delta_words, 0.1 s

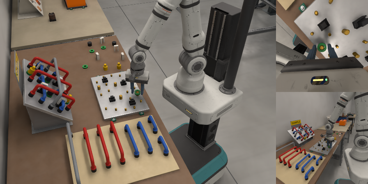R -5 943 1126, 0 100 0, -98 0 21, 38. Base. Camera 978, 0 64 77, 100 0 0

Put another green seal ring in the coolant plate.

R up 17 B500500500
